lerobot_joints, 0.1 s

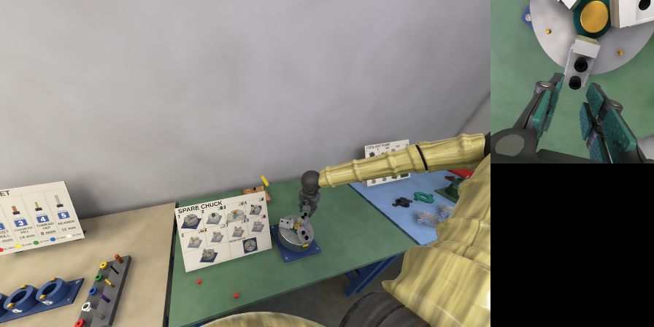R joints 157 69 -7 125 75 59 -64, 519 -552 161, 7 -22 -97, 94 34 -1, 34. Torso joints 787. Base. Camera 132 -37 834, 76 -33 -57, -40 -92 0
{"j1.pos": 156.9, "j2.pos": 68.5, "j3.pos": -6.7, "j4.pos": 124.6, "j5.pos": 75.2, "j6.pos": 59.4, "j7.pos": -64.2, "grip.pos": 30, "t1.pos": 787.2, "forward.pos": 0.0, "left.pos": 0.0, "turn_left.pos": 0.0}

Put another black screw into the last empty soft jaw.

{"j1.pos": 157.5, "j2.pos": 67.3, "j3.pos": -4.2, "j4.pos": 123.6, "j5.pos": 80.6, "j6.pos": 61.8, "j7.pos": -58.8, "grip.pos": 30, "t1.pos": 787.2, "forward.pos": 0.0, "left.pos": 0.0, "turn_left.pos": 0.0}
